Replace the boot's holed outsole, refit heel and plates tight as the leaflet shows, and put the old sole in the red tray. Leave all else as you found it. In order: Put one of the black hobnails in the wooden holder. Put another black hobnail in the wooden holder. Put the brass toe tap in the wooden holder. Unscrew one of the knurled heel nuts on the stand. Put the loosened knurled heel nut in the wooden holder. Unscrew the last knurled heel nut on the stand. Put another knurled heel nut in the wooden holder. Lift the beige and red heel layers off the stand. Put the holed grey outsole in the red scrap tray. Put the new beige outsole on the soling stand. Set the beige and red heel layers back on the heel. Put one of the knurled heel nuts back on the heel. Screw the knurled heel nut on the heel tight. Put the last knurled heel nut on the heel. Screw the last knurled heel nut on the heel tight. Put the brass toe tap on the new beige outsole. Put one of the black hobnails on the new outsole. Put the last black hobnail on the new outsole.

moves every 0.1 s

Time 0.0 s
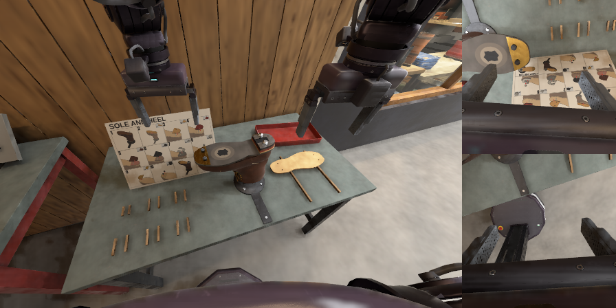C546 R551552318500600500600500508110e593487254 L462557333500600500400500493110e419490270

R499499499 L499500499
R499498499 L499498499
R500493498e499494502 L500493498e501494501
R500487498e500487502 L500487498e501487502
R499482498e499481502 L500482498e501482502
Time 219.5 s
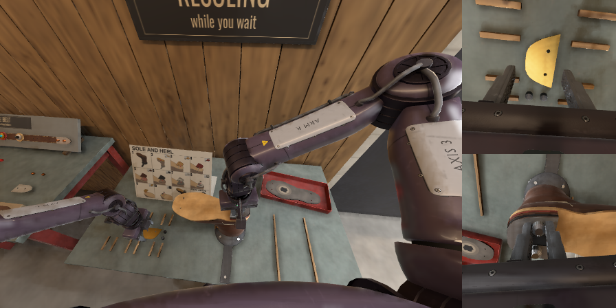C546 R505633307500600500400500499017e569527311 L404688307500600500509500600062e376563263

R500499499500554500500
R500499499500554500500
R500499499500554501500
R500499499500554501500e505511502
R500499499501553500500
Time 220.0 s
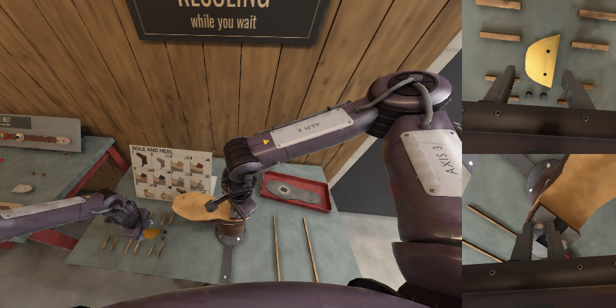C546 R505633307500600500449500586017e571533312 L404688307500600500509500600062e376563263

R500499499501553500500
R500499499500554501500e500498499
R500499499500554501500
R500499499501553501500e503506501
R500499499501546500500e499500501
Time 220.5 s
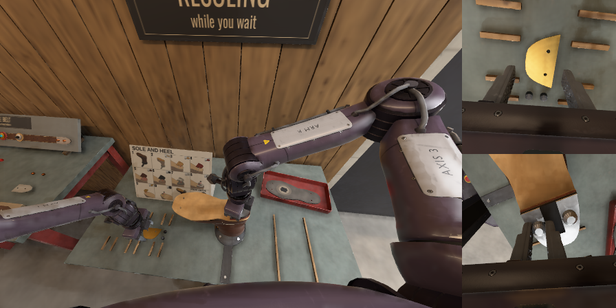C546 R505633307500600500546500589017e572536313 L404688307500600500509500600062e376563263

R500499499500536500500e496491499
R500499499500524501500
R500499499500513501514
R500499499500507500511
R500499499500502500500
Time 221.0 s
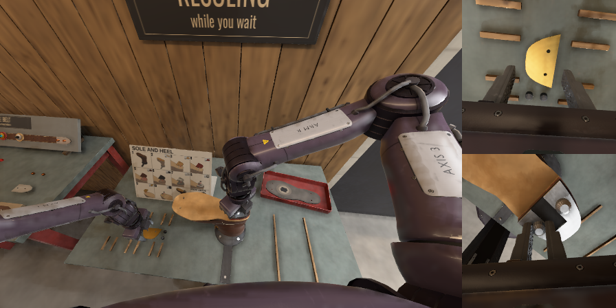C546 R505633307501600500573500569017e571534312 L404688307500600500509500600062e376563263

R500499499500486501500
R501499499500469501500
R502500498500456500500e495488498
R502500498500449500500
R501499498500447500500
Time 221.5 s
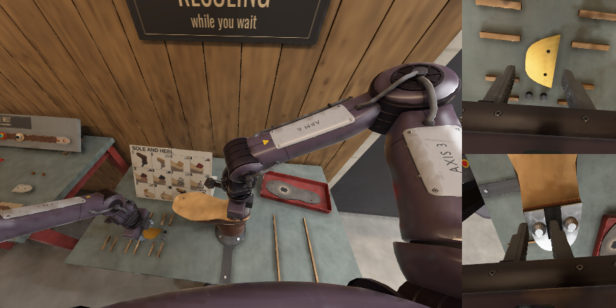C546 R505633307500600500509500600028e570530312 L404688307500600500509500600062e376563263

R501499499500447500500
R501500499500446500500e492486497
R502500499501446500500
R502499499500446500500
R501499499500446500500
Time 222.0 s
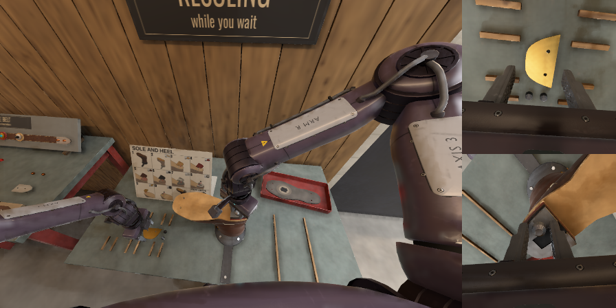C546 R505633307500600500425500566028e568524310 L404688307500600500509500600062e376563263

R501499499500446500500e492487496
R501500499500446500500
R501499499500447500500
R501499499500446500500e492487495
R501499499500446500500
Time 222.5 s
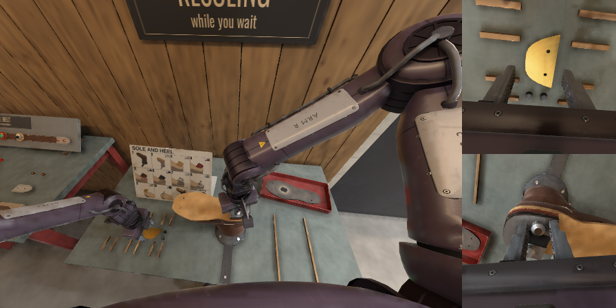C546 R505632307500600500409501459028e563516307 L404688307500600500509500600062e376563263

R501500499500446500500e492487495
R502500499500446500500
R502499499500447500500e490488493
R501499499500447500500
R501499499500446500500
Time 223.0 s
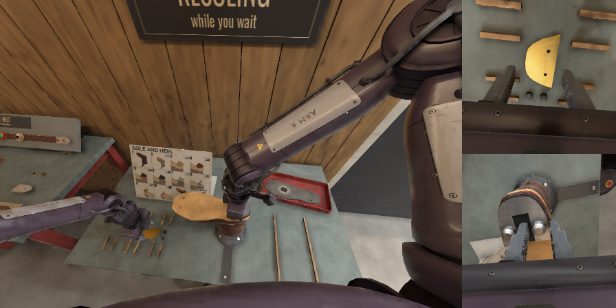C546 R505632307500600501488501401028e558509304 L404688307500600500509500600062e376563263

R501499499499446500500e495496498
R501500499499446500500
R501500499500446500500e500502502
R502499499500446500500
R501499499500446500500e501502501
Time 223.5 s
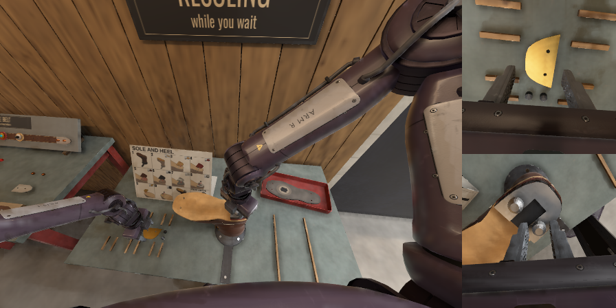C546 R505633307500600500573500432028e556508303 L404688307500600500509500600062e377563264

R501500499500448500500
R501500499500454500500
R501499499500461500473
R501499499500475500500
R501499499500488500500
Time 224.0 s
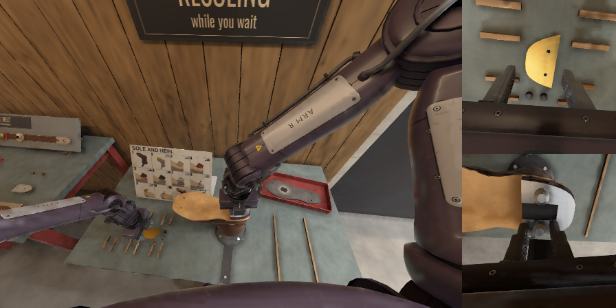C546 R505632307500600501600500504028e554505301 L404688307500600500509500600062e377563264

hold
R502500499500499500500
hold
hold
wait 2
R500500499500515501500
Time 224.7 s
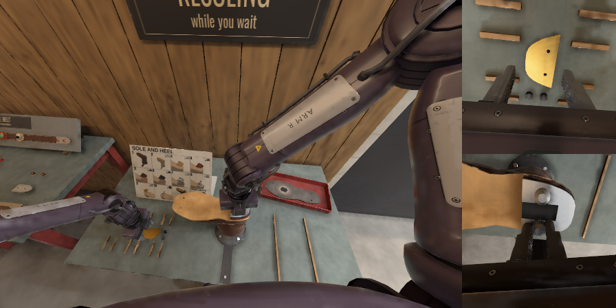C546 R505632307500600500600500505017e554505301 L404688307500600500509500600062e376563264

R500500499500531501500
R500500499500542501500
R500500499500550501500
R500500499501554501500
R500500499501554501500
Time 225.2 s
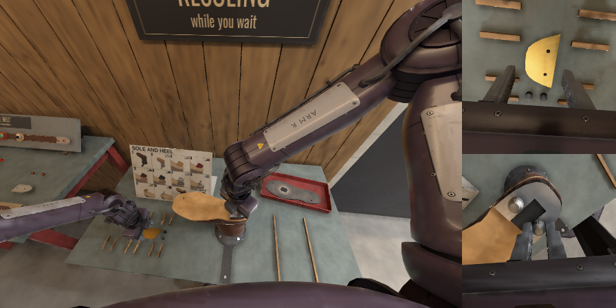C546 R505632307501600500566500425017e559511305 L404688307500600500509500600062e376563263

R500500499500554501500e509512507
R500500499500553501500
R500500499501554501500
R501500499501554500500
R501500499500554500500e507512505
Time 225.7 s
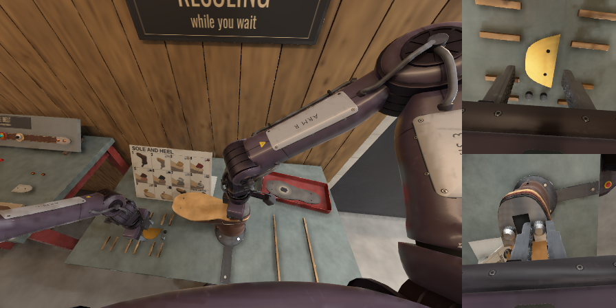C546 R505633307500600500479500402017e564518308 L404688307500600500509500600062e376563263

R500500499500554501500
R500500499501553501500
R500500499501554500500
R500500499500554500500e504512504
R500500499500554500500
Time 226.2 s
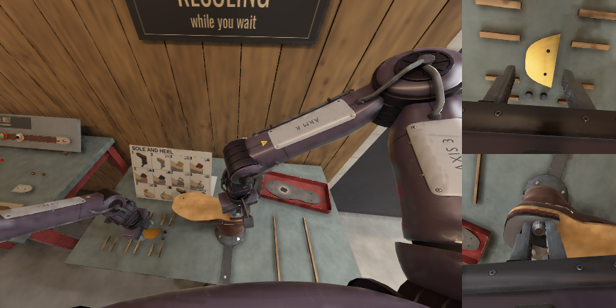C546 R505633307500600500405500468017e568525310 L404688307500600500509500600062e376563263

R500500499500554501500
R500500499500554501500e505510502
R500500499500554500500
R500500499501554500500
R500500499501553500500
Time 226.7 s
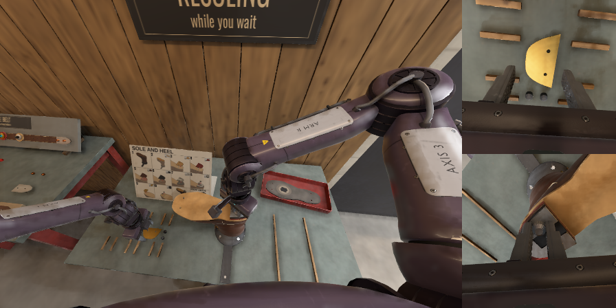C546 R505633307501600500432500573017e570531312 L404688307500600500509500600062e376563263

R500500499500554501500
R500500499500554501500e503509501
R500500499500554501500e500499500
R500500499501554501500e500499500
R500500499501552500500
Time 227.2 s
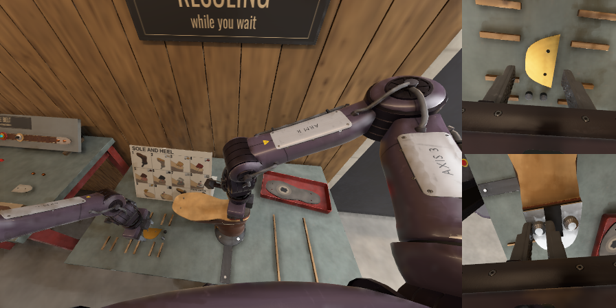C546 R505633307500600500528499596017e572535313 L404688307500600500509500600062e376563264

R500500499500545500500e498499500
R500500499500537501500e499493499
R500500499500524501500
R500500499500513501514
R500500499500508501510
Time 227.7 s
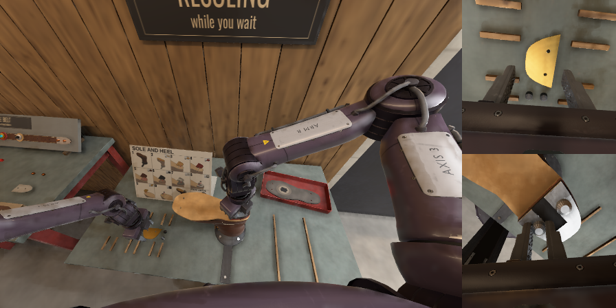C546 R505633307500600500572500570017e572535313 L404688307500600500509500600062e376563264

R500500499500502500500
R500500499500486500500
R501499499500469500500e498493499
R502499498500456501500
R502500498500449500500e496488498
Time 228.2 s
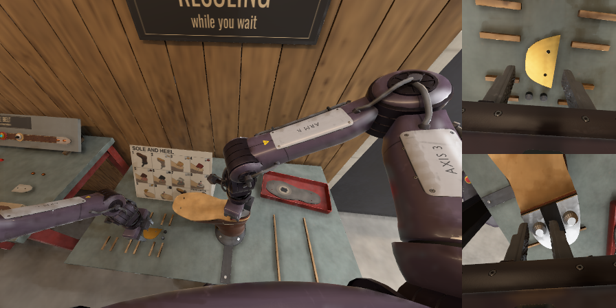C546 R505633307500600500529500596027e571533312 L404688307500600500509500600062e377563263

R502499499500447500500
R501499499500446500500e494487497
R501500499500446500500
R501499499500446500500
R501499499500446500500e493488497
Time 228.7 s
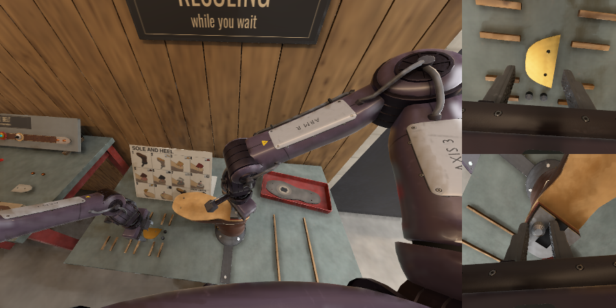C546 R505633307500600500432500573027e568526311 L404688307500600500509500600062e376563263

R501500499500446500500
R502500499500447500500e492487496
R501499499500447500500
R501499499500446500500
R501499499500446500500e491487495
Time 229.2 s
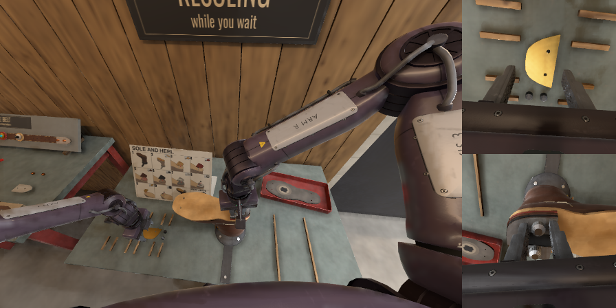C546 R505633307501600500402501479027e564518308 L404688307500600500509500600062e376563263

R501499499500446500500
R501499499500446500500
R502500499500446500500e491488494
R502500499500446500500
R501499499500446500500
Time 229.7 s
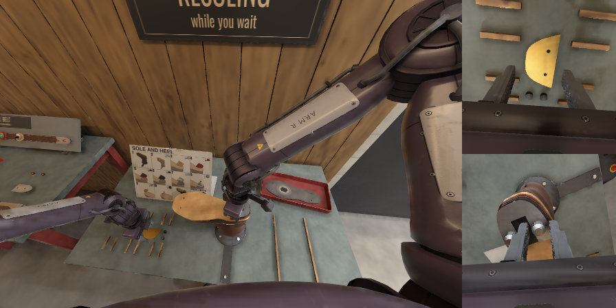C546 R505633307501600501469501405027e559511305 L404688307500600500509500600062e376563263

R501499499499447500500e489489493
R501500499499447500500e495496498
R501500499500446500500
R501499499500446501500e501501501
R501499499500446500500
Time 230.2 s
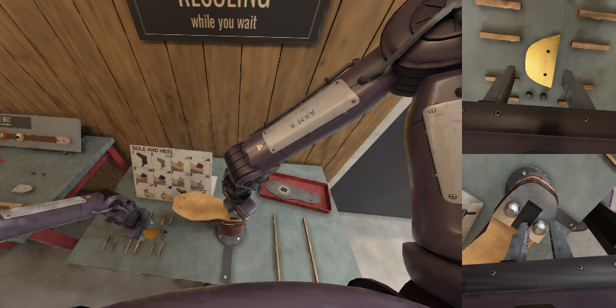C546 R505633307500600500566500425027e557508303 L404688307500600500509500600062e377563264

R501500499500447500500e501503502
R501499499500448500500
R501499499500453500500
R501500499500461500473
R501500499500475500500
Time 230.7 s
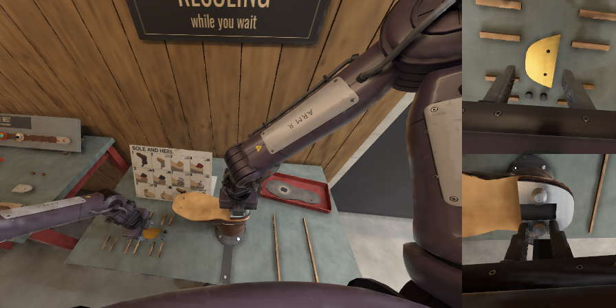C546 R505633307500600500600500501027e554506302 L404688307500600500509500600062e376563264

R501499499500488500500
R502499499500496500500
hold
hold
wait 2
R501500499500511500500
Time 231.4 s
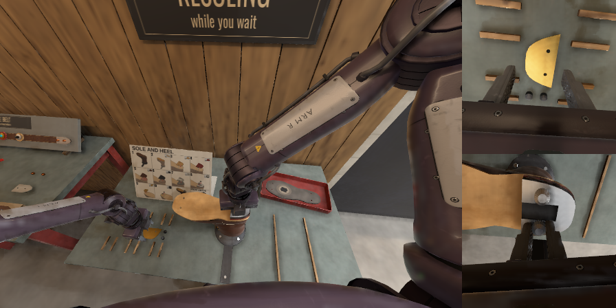C546 R505633307500600500600500508017e554505301 L404688307500600500509500600062e376563264

R501500499500524500500
R500500499500537500500
R500500499500548500500
R500500499500553501500
R500500499501554501500
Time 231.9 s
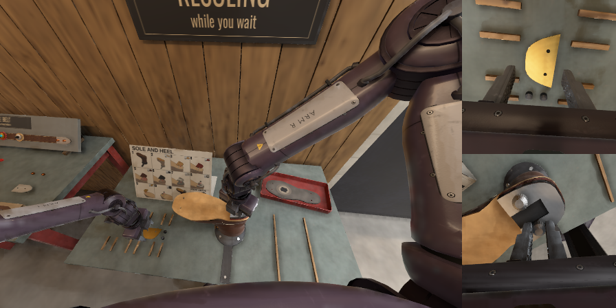C546 R505633307500600500578500437017e559511305 L404688307500600500509500600062e376563263

R500500499501554500500
R500500499500553501500e508512506
R500499499500553501500
R500499499500554500500
R500499499501554500500
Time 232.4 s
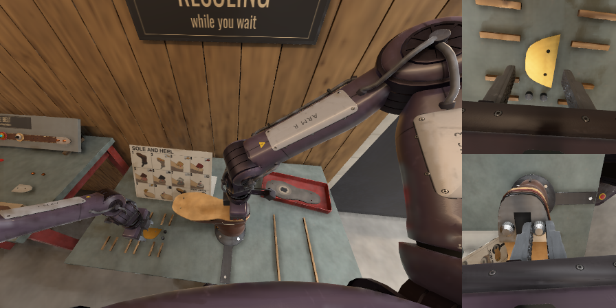C546 R505633307501600500486500401017e564518308 L404688307500600500509500600062e376563263

R500499499501554501500e507511504
R500499499501554501500
R500499499501553500500
R500499499500553500500
R500499499500554501500e506512503
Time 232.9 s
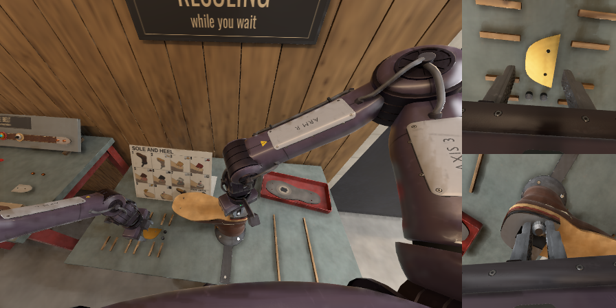C546 R505633307501600500412500453017e568525310 L404688306500600500509500600062e376563263

R500499499501554501500
R500499499501554500500
R500499499500554500500
R500499499500554501500e505511502
R500499498500554501500
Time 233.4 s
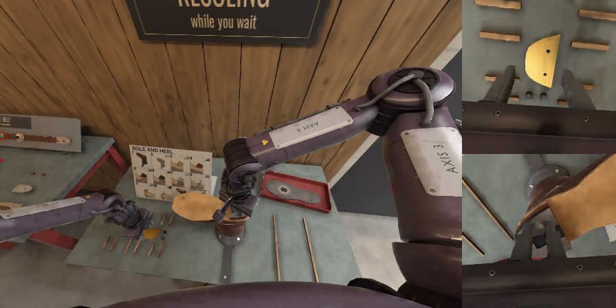C546 R505633307500600500420500560017e571532312 L404688307500600500509500600062e376563263

R500500498500554501500
R500500499500555500500e502510502
R501500499500553500500e498497500
R501500499500542500500
R502500499500530500500e500501500
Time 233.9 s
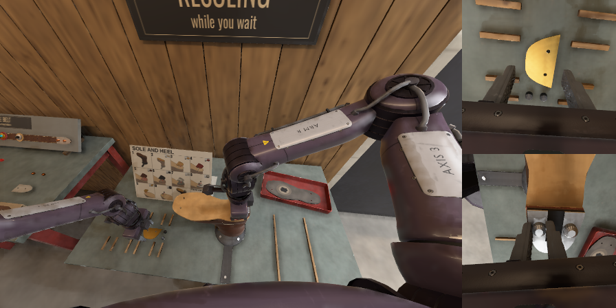C546 R505633307500600500503500600017e572534312 L404688307500600500509500600062e377563264

R502500499500516500500
R502500499500506500500
hold
hold
R501500499500507500500
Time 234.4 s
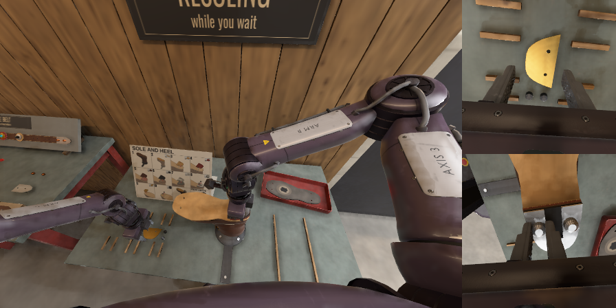C546 R505633307500600500517500599017e572534312 L404688307500600500509500600062e376563264

R501500499500517500500
R501500499500532500500e498498500
R501500498500544500500e498496500
R501499498501537500500
R501499498500522500500
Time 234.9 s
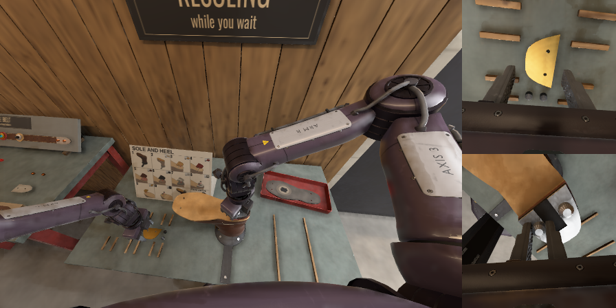C546 R505633307500600500564500577017e572535312 L404688307500600500509500600062e376563263

R501499498500510501500
R500499499500504501500
hold
hold
R501499499500500500518
hold
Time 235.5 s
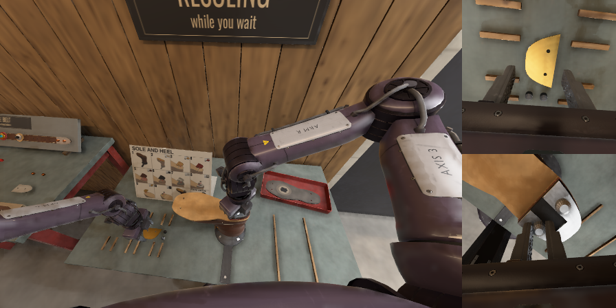C546 R505633307500600500574500568017e572535313 L404688307500600500509500600062e376563263

hold
hold
R501500499
hold
R502498499
R502489499e502492498
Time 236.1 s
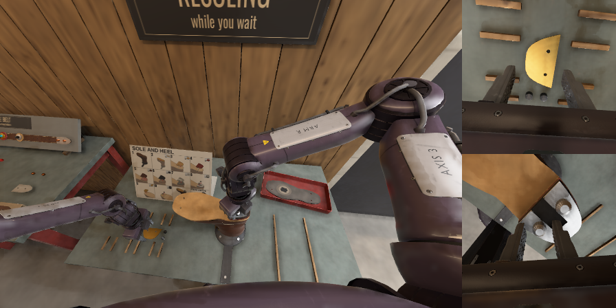C546 R505633307500600500574500568035e572535313 L404688307500600500509500600062e376563264

R504480499500500500540e504485495
R511478501500496500540e512482492
R520480503500492500540e518478488
R532488507500487500540e528481484
R542496510500482500537e536492482
